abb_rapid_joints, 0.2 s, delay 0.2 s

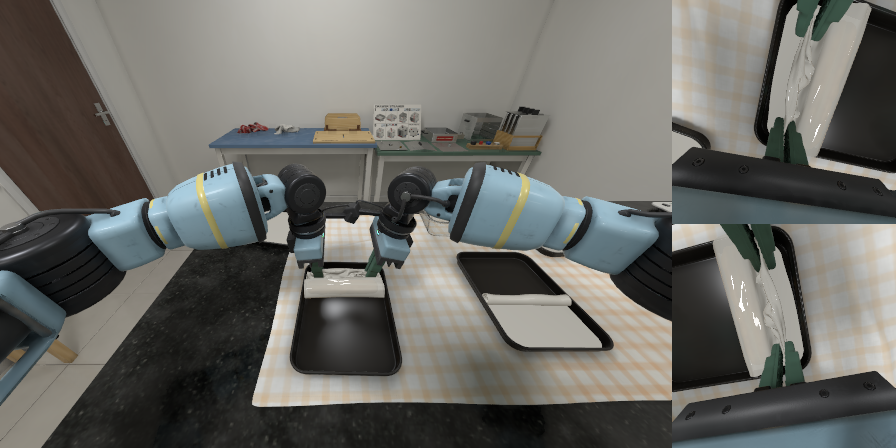R joints 122 28 -92 87 -79 77 -32, 559 -77 25, 0 26 -97, 100 1 0, 6. L joints 119 17 -87 81 92 -88 -26, 559 39 21, 0 -10 -99, -100 -1 0, 4. Torso joints 378. Base. Head 0 35. Camera 213 0 397, 82 0 -57, 0 -100 0
T_ROB_R: MoveAbsJ [122.2,27.6,-91.7,87.0,-79.3,77.3,-32.0], vmax, fine, tool0;
T_ROB_R: g_MoveTo 5.6;
T_ROB_L: MoveAbsJ [119.3,17.4,-86.9,81.1,92.4,-87.7,-25.7], vmax, fine, tool0;
T_ROB_L: g_MoveTo 3.8;
Set_torso [378.0];
Set_base [0.0,0.0,0.0];
Set_head [0.1,35.1];

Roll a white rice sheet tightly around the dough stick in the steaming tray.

T_ROB_R: MoveAbsJ [122.3,28.1,-91.7,88.5,-79.4,77.2,-31.0], vmax, fine, tool0;
T_ROB_R: g_MoveTo 6.6;
T_ROB_L: MoveAbsJ [120.2,17.9,-88.2,83.1,93.3,-87.0,-24.2], vmax, fine, tool0;
T_ROB_L: g_MoveTo 6.0;
Set_base [0.0,-0.2,0.0];
